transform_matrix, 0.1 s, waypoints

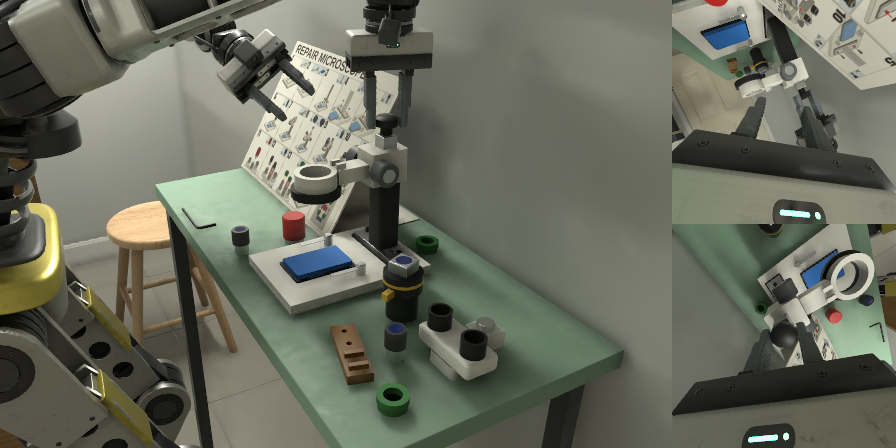R 485 -93 228, 0 0 -100, -97 25 0, 35. L 394 47 231, 35 -84 -41, 82 7 57, 50. Base. Camera 78 -847 484, 36 82 -44, 92 -40 -1
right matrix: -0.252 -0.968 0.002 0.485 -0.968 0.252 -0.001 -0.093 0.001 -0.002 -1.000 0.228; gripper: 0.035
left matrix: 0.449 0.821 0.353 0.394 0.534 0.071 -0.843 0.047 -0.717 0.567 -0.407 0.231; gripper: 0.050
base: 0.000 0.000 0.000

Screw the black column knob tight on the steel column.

right matrix: -0.252 -0.968 0.002 0.484 -0.968 0.252 -0.001 -0.093 0.001 -0.002 -1.000 0.229; gripper: 0.049
left matrix: 0.453 0.820 0.351 0.395 0.531 0.069 -0.845 0.048 -0.717 0.569 -0.404 0.231
